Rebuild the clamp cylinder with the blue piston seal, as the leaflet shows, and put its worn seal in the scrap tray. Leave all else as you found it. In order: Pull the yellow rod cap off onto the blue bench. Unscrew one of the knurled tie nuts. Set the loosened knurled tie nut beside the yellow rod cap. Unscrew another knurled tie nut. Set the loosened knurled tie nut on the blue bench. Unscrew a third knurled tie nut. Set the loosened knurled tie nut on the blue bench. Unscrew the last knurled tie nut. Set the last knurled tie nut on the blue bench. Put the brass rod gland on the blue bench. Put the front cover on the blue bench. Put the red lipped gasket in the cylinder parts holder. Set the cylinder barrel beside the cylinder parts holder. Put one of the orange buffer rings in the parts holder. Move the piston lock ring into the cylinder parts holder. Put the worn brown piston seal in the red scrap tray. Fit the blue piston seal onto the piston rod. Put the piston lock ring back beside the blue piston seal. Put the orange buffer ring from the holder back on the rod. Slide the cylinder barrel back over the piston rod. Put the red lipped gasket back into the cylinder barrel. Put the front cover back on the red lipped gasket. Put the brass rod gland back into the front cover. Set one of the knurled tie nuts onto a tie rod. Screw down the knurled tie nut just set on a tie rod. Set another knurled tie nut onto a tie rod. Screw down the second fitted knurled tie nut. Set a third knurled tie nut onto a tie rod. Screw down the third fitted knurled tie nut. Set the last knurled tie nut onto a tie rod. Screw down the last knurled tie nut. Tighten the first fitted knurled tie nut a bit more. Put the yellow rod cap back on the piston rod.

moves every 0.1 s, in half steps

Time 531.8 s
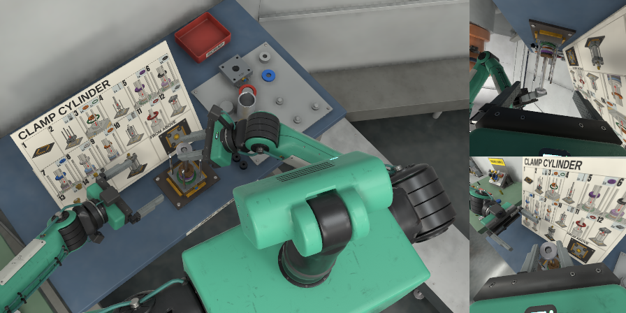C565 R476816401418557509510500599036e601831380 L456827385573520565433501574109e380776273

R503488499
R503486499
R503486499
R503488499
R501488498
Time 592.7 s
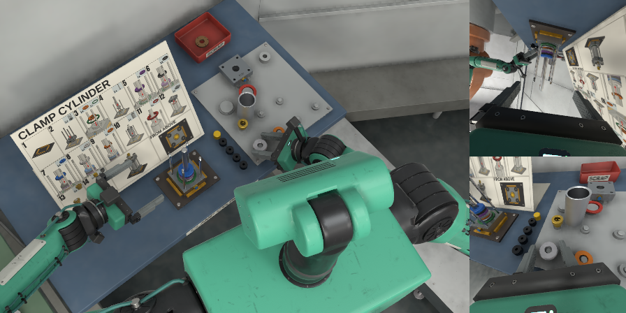C565 R525857425427557539546499589047e643821353 L456827385573521565433501574109e380776273

R501498498498500499460e501498509
R500498500500500500460e501498509
hold
hold
R503498499500500500463
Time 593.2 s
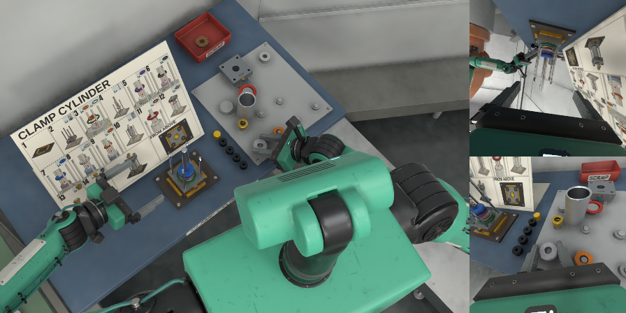C565 R525857425428557538546499589036e643820354 L456827385573521565433501574109e380776273

hold
hold
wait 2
R501488498
R499474497
R499458497
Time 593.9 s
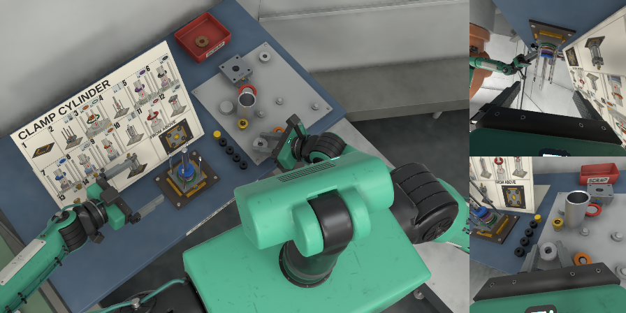C565 R525854425428557538546499589036e643820354 L456827385573521565433501574109e380776273

R499442497
R498430499
R496420499
R491418497500496500500e500490536
R484416497500492500500e500488551
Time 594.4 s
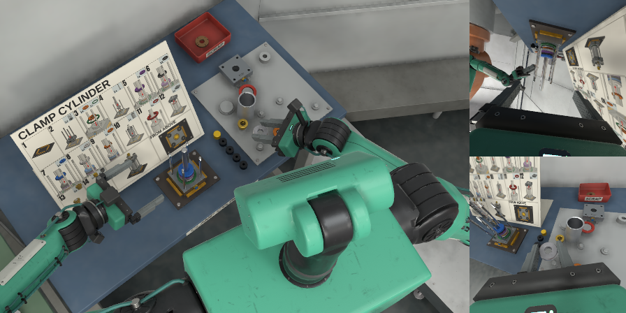C565 R523834425427558537545499589036e644819359 L456827385573521565433501574109e380776273

R477420494500486500500e494488561
R470426490499482502500e486490565
R461434485499482502500e476494564
R450442479500482500500
R442450472500480500500
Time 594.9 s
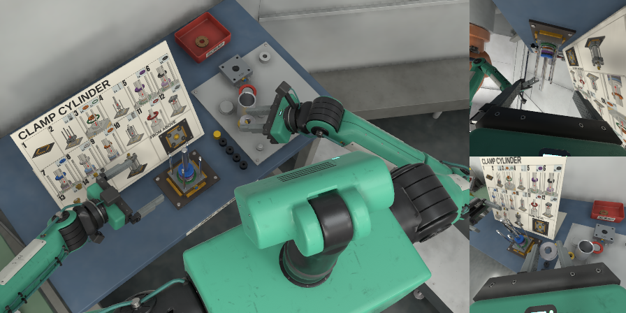C565 R512817421422558525531499595036e638817375 L456827385573521565433501574109e380776273

R439456469500478500500
R434462465500478500500
R428470463499480502500
R428480463499480502500
R430488464500484500500
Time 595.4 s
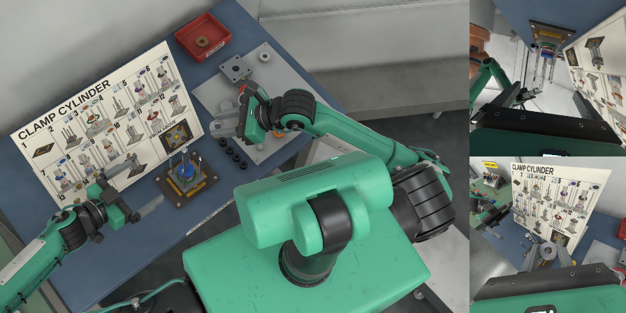C565 R494810412419557510513500599036e620821387 L456827385573521565433501574109e380776273

R431494460500490500500
R434498457
R444502460
R455506464
R467504472
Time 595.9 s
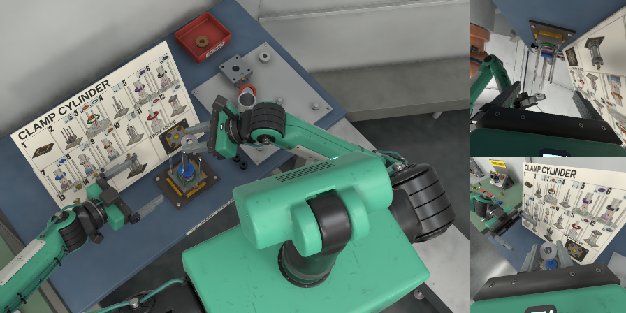C565 R478810402418557508510500600036e603827387 L456827385573520565433501574109e380776273

R479502480
R491500490
hold
hold
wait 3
R504500499
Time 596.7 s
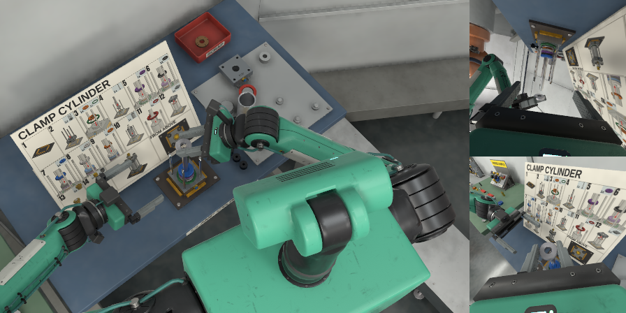C565 R476811401418557508510500600036e599828386 L456827385573520565433501574109e380776273

hold
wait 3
R504500499
R504502499
R503504499
R503506499
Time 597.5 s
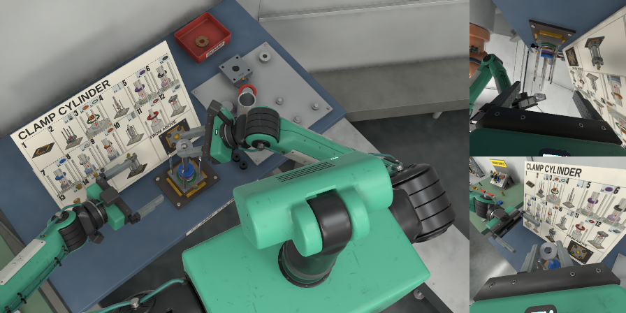C565 R476812401418557508510500600036e600828386 L456827385573520565433501574109e380776273

R503508499
R503508499
R503506497
R503504497502500501500
hold
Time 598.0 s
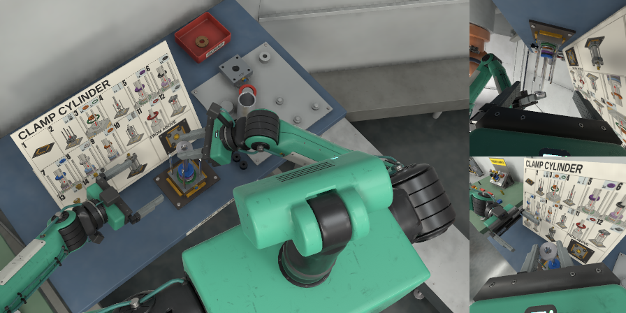C565 R476814400418557508510499600036e601828385 L456827385573520565433501574109e380776273

hold
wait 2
R502498501499500502500
R502500501
R502502501
R504502501499502502500
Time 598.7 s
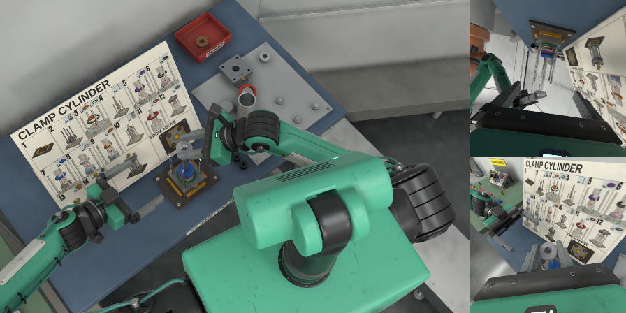C565 R476814401418557508510499600036e602828384 L456827385573520565433501574109e380776273

hold
R504500499
R503500499
R503502499
hold
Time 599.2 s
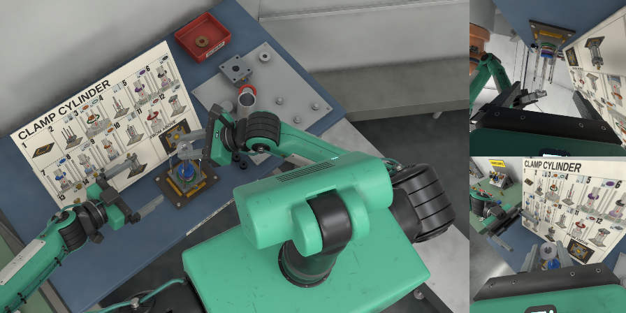C565 R476815401418556509511500599036e602829384 L456827385573520565433501574109e380776273

R503502497
R501502498
R501502498
R501502498
R503502499
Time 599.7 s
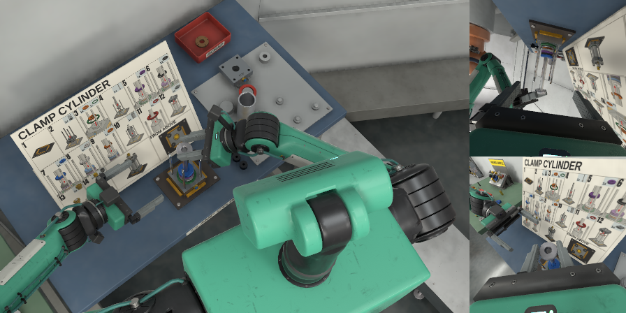C565 R476816401418556509511500599036e602829383 L456827385573520565433501574109e380776273

R503502499
R503502499
R503502497
R503502497
R503502499
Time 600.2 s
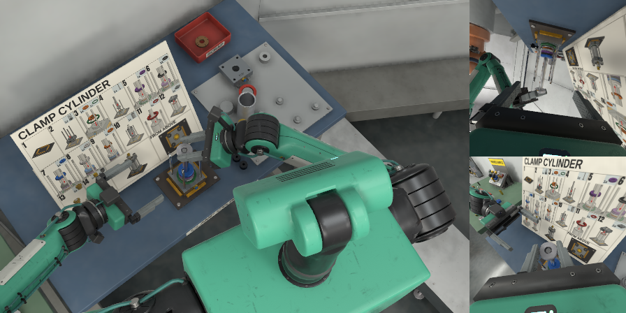C565 R476817400418556509511500599036e603829382 L456827385573520565433501574109e380776273

R504502501
hold
R503500499
R503500499
R503502499
hold
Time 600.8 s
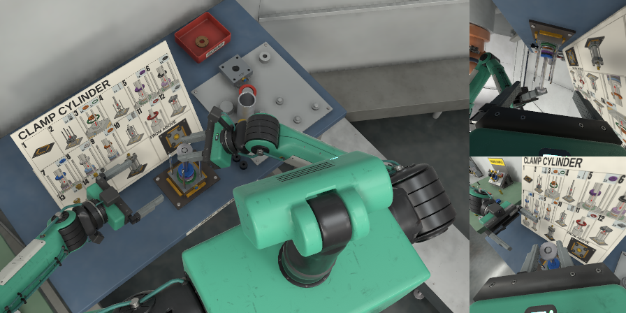C565 R476818401418556509511500599036e603829382 L456827385573520565433501574109e380776273

R503500499
hold
hold
R503502499
R503506499
R503508499
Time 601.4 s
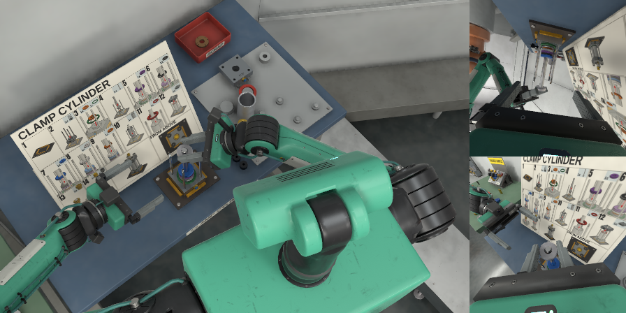C565 R476819401418556509511500599036e604829382 L456827385573520565433501574109e380776273

R503510499
R502510501
R502508501
R502508501
R503510499
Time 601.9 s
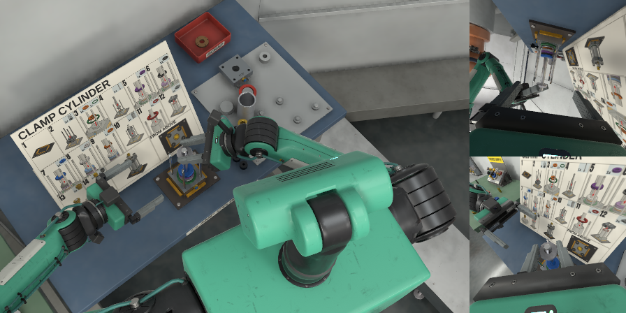C565 R476822401418556509511500599036e604830381 L456827385573520565433501574109e380776273

R503510499
R503510499
R503510499
R503510497
R503508499
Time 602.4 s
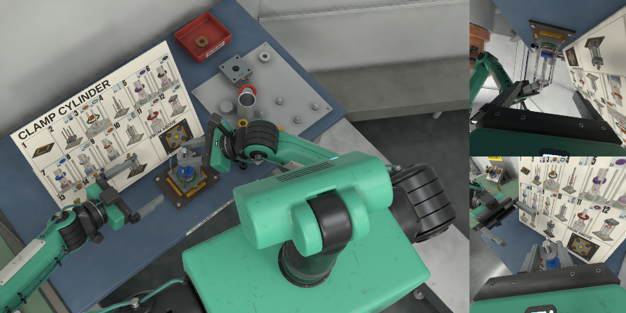C565 R476825401418556509511500599036e606830379 L456827385573520565433501574109e380776273

R503508499
R503508499
R503508499
R503510499
R503510499
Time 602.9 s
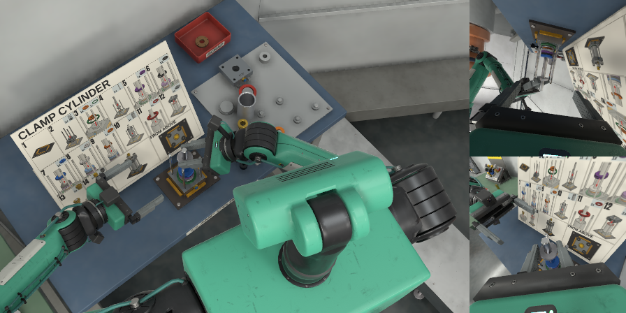C565 R476828401418556509511500599036e606830378 L456827385573520565433501574109e380776273

R503510499
R503510499
R503510499
R500510500
R502510501
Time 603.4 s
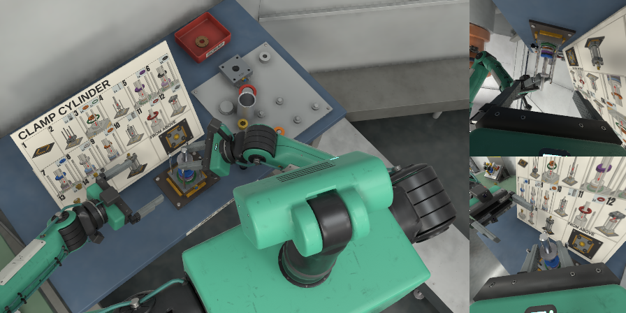C565 R476831401418556509511500599036e607830377 L456827385573520565433501574109e380776273

R503510499
R503510499
R503510499
R502510501
R502510501
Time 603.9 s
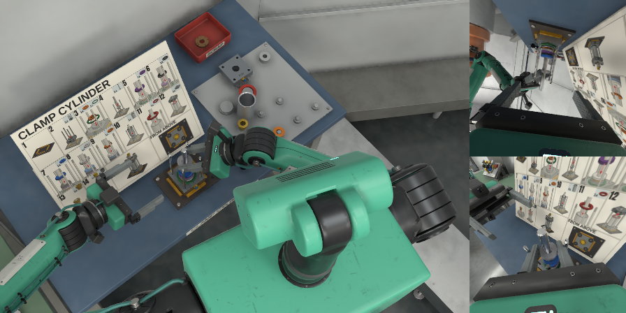C565 R476834401418556509511500599036e608831376 L456827385573520565433501574109e380776273

R503508499
R503508497
R503510497
R503510499
R503508499
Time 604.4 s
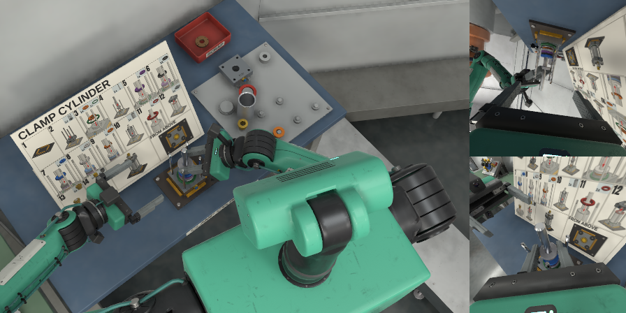C565 R476837401418556509511500599036e608831375 L456827385573520565433501574109e380776273

R503508499
R503510499
R503510499
R503510499
R503510499
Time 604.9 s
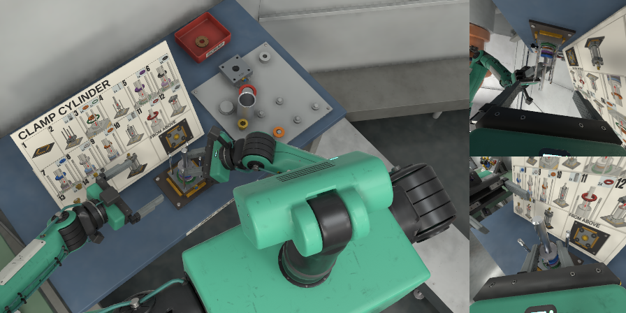C565 R476840401418556509511500599036e609831374 L456827385573520565433501574109e380776273

R503508497
R503504499
R503502499
hold
R503502499
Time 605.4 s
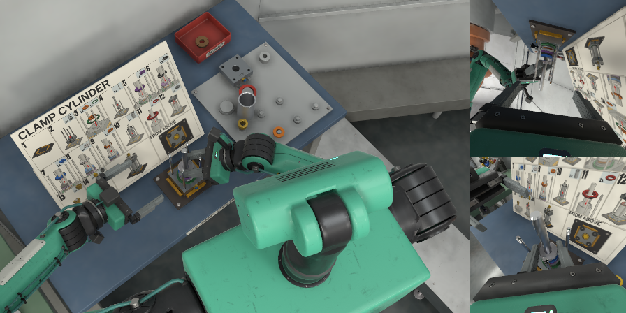C565 R476841401418556509511500599036e609831374 L456827385573520565433501574109e380776273

R503502499
R503502499
R503502499
R502502501
hold
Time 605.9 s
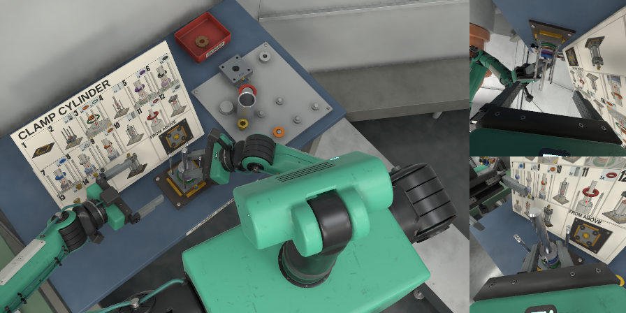C565 R476842401418556509511500599036e610831374 L456827385573520565433501574109e380776273

R502500501
R503502499
R503502499
R503502499
R503502499
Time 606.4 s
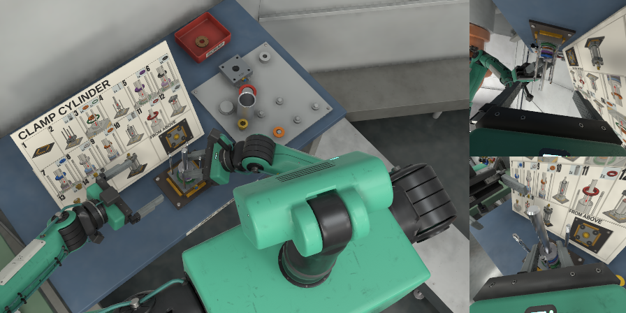C565 R476843401418556509511500599036e610831374 L456827385573520565433501574109e380776273

R503502499
R503502499
R502502501
R502502501
hold
R503502499
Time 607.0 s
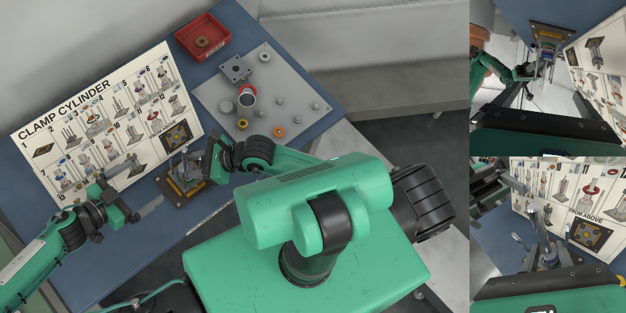C565 R476843401418556509511500599036e610831374 L456827385573520565433501574109e380776273

hold
R503498499
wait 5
R503498499
hold
R503496499
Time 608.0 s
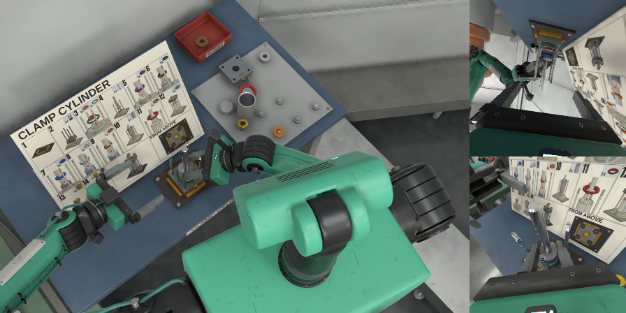C565 R476844401418556509511500599036e610831373 L456827385573520565433501574109e380776273

R503494499
hold
R503494499
R503494499
R501494498
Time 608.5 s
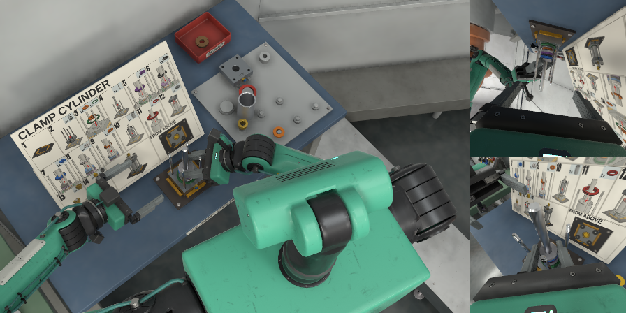C565 R476843401418556509511500599036e610831374 L456827385573520565433501574109e380776273

R501494498
R503494499
hold
R503496499
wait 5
R503500499
R503500497
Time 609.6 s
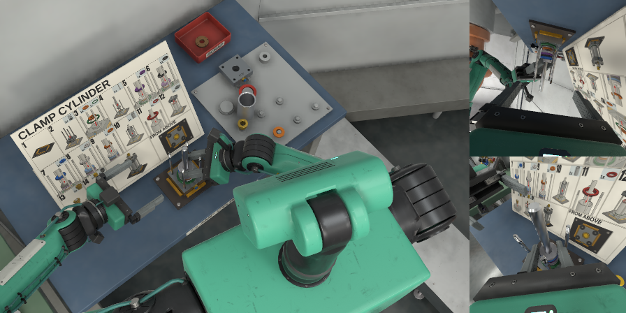C565 R476842401418556509511500599036e610831374 L456827385573520565433501574109e380776273

R505500497
hold
R503500499
hold
R503500499
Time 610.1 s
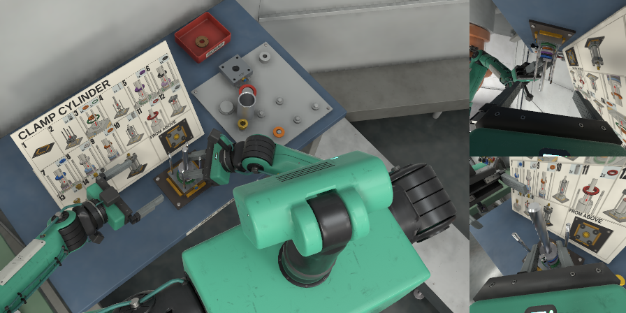C565 R476843401418556509511500599036e610831373 L456827385573520565433501574109e380776273

R503500499
hold
R503500499
R503500499
R503500497
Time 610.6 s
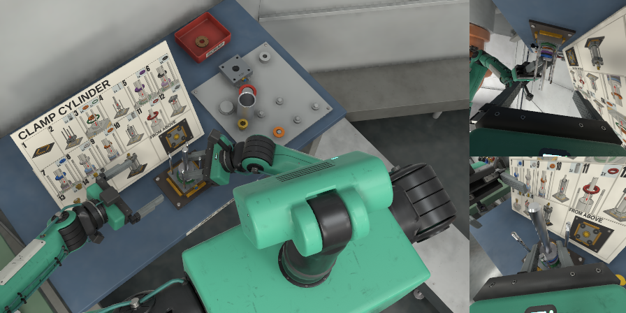C565 R476844401418556509511500599036e610831373 L456827385573520565433501574109e380776273

hold
R503502497
hold
hold
hold
R503498499500500500500
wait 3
R503498499500500500515
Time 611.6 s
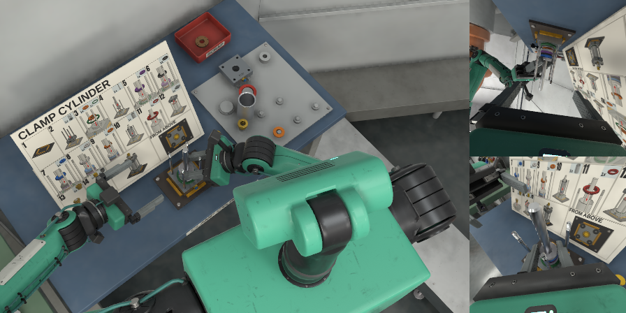C565 R476844401418556509511499599036e610831373 L456827385573520565433501574109e380776273

R503498499500500500507
hold
hold
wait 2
R511500499
R520500496498498499500
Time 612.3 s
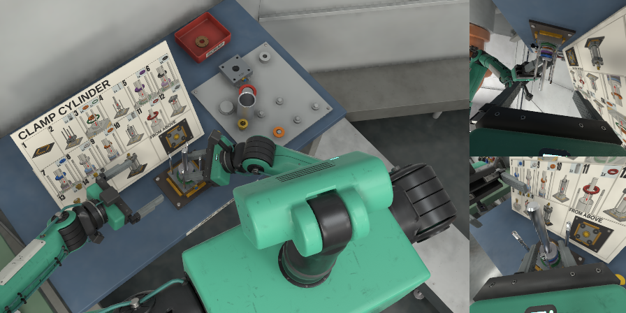C565 R477844401418556509511499599043e611831373 L456827385573520565433501574109e380776273

R532498494
R542492493498500499503
R553488495
R556486496500500500495
R557486500
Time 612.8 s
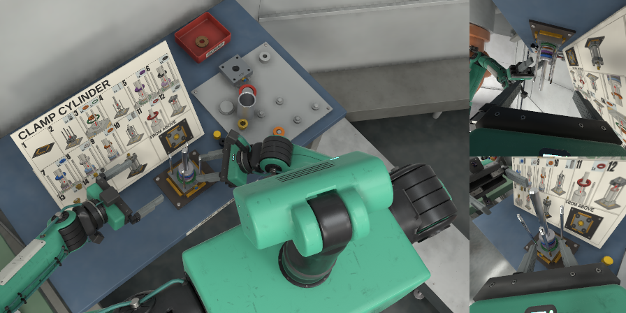C565 R488842400418557508510500599042e622827372 L456827385573520565433501574109e380776273

R559488507
R556494517500504500500
R552500526500510500500
R549502529500512500500
R548502533500512500500
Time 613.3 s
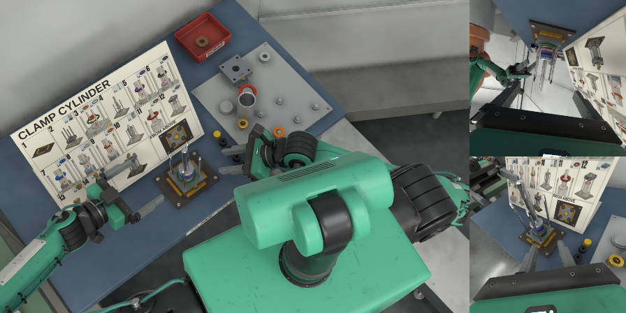C565 R502841405419557513516500599041e635821371 L456827385573521565433501574109e380776273

R547504535500512500500
R547506537500512500500
R546504539500512500500
R547504537500512500500e532476498
R547502537502512501500e532474500
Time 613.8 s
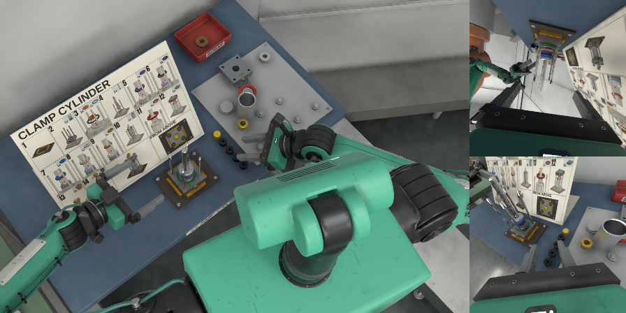C565 R514842415421557521526501597041e645815370 L456827385573521565433501574109e380776273

R546502539502512501500
R547504537500512500500
R547506537500512500500
R547504537500512500500
R546504539500512500500
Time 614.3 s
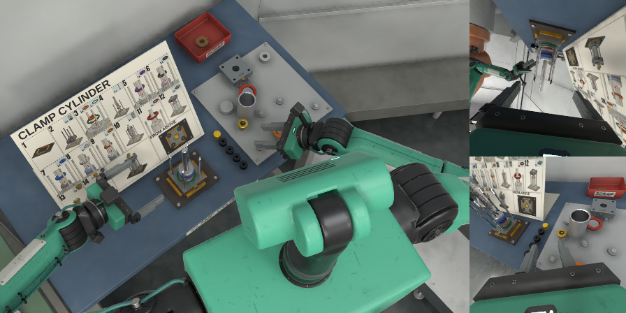C565 R526844425423557530536500593041e652808369 L456827385573521565433501574109e380776273

R546502539500514500500
R545504536500514500500
R542516533500512500500
R534530531500508500500e508488501
R521536518e501496503
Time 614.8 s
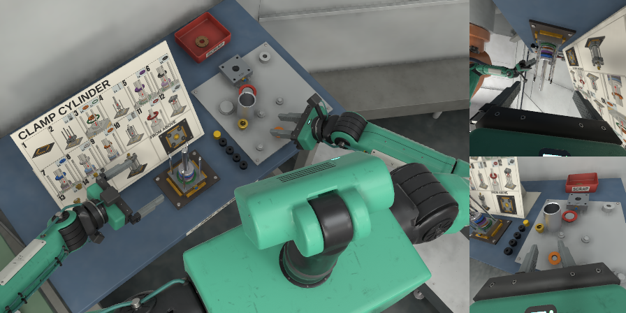C565 R537847435427557537546501589041e657804367 L456827385573521565433501574109e380776273

R511536506503502499500e496504499
R504530499
R503518499
R501508498
R501502498
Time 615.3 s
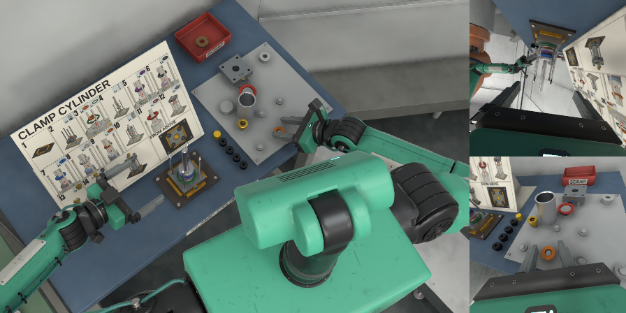C565 R538854436427557539547500588041e656805367 L456827385573521565433501574109e380776273

hold
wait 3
R499498497
R499496497
R499496497
hold
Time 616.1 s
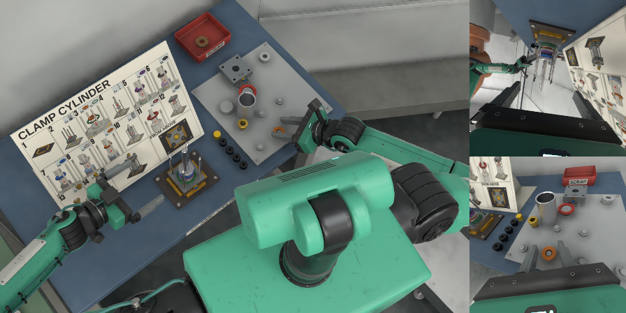C565 R538854436427557539547500588041e656805367 L456827385573521565433501574109e380776273

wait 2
R501500498
hold
R501502498
hold
R501502498
